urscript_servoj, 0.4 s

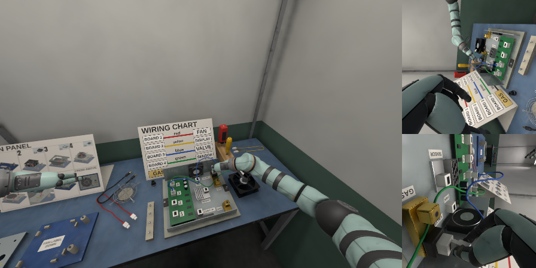R joints 54 33 -53 67 -86 40 62, 609 -52 93, 66 26 -71, -27 96 10, 0, tips 17 30 105, 13 47 106, 5 38 52. L joints -30 73 42 122 126 -62 -61, 366 415 291, 61 10 -78, -27 96 -10, 34, tips 13 -7 105, 13 -71 106, 5 -36 62. Torso joints 296. Base. Camera 122 4 643, 82 3 -57, 3 -100 0
servoj([0.9483, 0.5764, -0.9231, 1.1677, -1.5064, 0.7016, 1.0762]) # right
rq_move(254) # right
set_thumb([0.017, 0.030, 0.105]) # right
set_index([0.013, 0.047, 0.106]) # right
set_middle([0.005, 0.038, 0.052]) # right
servoj([-0.5157, 1.2825, 0.7376, 2.1352, 2.2059, -1.0887, -1.0565]) # left
rq_move(149) # left
set_thumb([0.013, -0.007, 0.105]) # left
set_index([0.013, -0.071, 0.106]) # left
set_middle([0.005, -0.036, 0.062]) # left
set_torso([0.296])
set_base([0.000, 0.000, 0.0000])

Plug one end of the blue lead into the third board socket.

servoj([0.9427, 0.5607, -0.9195, 1.1427, -1.4968, 0.7024, 1.0482]) # right
rq_move(255) # right
set_thumb([0.017, 0.056, 0.092]) # right
set_index([0.019, 0.020, 0.091]) # right
servoj([-0.5137, 1.2845, 0.7346, 2.1335, 2.2053, -1.0874, -1.0568]) # left
set_thumb([0.013, -0.008, 0.105]) # left
set_index([0.013, -0.070, 0.106]) # left
set_middle([0.005, -0.037, 0.062]) # left
set_base([0.000, 0.000, 0.0004])
